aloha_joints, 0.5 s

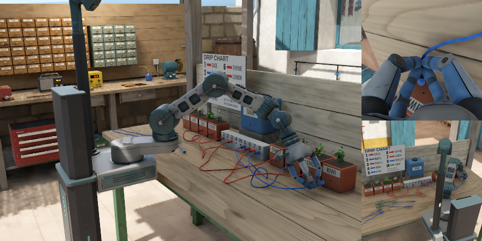R joints 24 18 48 77 19 25 -102, 581 -535 893, 13 -52 -84, 70 65 -29, 7, tips 0 -13 159, 13 0 159, 0 13 160, -12 0 159. Torso joints 588. Base. Camera -435 -1427 1466, 45 86 -24, 88 -48 -3
[0.416, 0.314, 0.842, 1.344, 0.337, 0.445, -1.775, 0.04, 0.000, -0.013, 0.159, 0.013, 0.000, 0.159, 0.000, 0.013, 0.160, -0.012, 0.000, 0.159, 0.588, 0.000, 0.000, 0.000]

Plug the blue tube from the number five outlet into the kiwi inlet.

[0.423, 0.280, 0.897, 1.258, 0.355, 0.480, -1.785, 0.00, 0.000, -0.005, 0.155, 0.003, 0.000, 0.154, 0.000, 0.003, 0.154, -0.003, 0.000, 0.154, 0.588, 0.000, 0.000, 0.000]
